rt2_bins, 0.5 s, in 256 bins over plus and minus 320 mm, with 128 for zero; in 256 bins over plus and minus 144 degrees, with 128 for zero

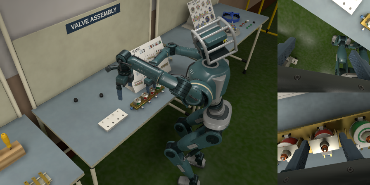R 397 13 870, -1 0 -100, -33 -94 1, 61. L 395 427 1188, 0 0 -100, 0 -100 0, 110. Base. Camera -59 1302 2039, 30 -69 -66, -92 -40 0

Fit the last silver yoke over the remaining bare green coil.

0 123 105 144 128 128 125 95 128 128 128 128 128 128 0 128 128 128
